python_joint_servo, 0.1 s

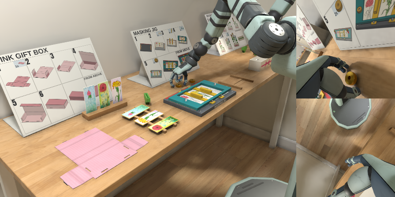R joints 144 0 27 132 48 -22 -82, 340 -273 121, 0 -93 -37, 0 37 -93, 81, tips 12 -10 103, 20 89 104, 5 90 105, -8 34 55. L joints 125 -9 -1 109 32 -10 77, 476 307 18, 0 0 -100, -22 -97 0, 51, tips 13 -7 104, 20 -72 106, 5 -70 105, -8 -34 56. Torso joints 680. Base. Camera -576 1011 531, 81 -41 -43, -45 -89 0
right.servo_j([2.515, -0.001, 0.473, 2.303, 0.834, -0.384, -1.426])
right.gripper.move(0.081)
right.move_thumb(0.012, -0.010, 0.103)
right.move_index(0.020, 0.089, 0.104)
right.move_middle(0.005, 0.090, 0.105)
right.move_ring(-0.008, 0.034, 0.055)
left.servo_j([2.177, -0.165, -0.012, 1.894, 0.550, -0.179, 1.351])
left.gripper.move(0.051)
left.move_thumb(0.013, -0.007, 0.104)
left.move_index(0.020, -0.072, 0.106)
left.move_middle(0.005, -0.070, 0.105)
left.move_ring(-0.008, -0.034, 0.056)
torso.move(0.680)
base.move(0.000, 0.000, 0.000)

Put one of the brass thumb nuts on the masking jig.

right.gripper.move(0.080)
right.move_thumb(0.012, -0.011, 0.103)
right.move_index(0.020, 0.090, 0.104)
right.move_middle(0.005, 0.089, 0.105)
right.move_ring(-0.008, 0.034, 0.056)
left.servo_j([2.163, -0.165, -0.011, 1.890, 0.552, -0.170, 1.359])
left.gripper.move(0.042)
left.move_thumb(0.013, -0.016, 0.104)
left.move_index(0.020, -0.069, 0.106)
left.move_middle(0.005, -0.066, 0.105)
left.move_ring(-0.008, -0.034, 0.054)
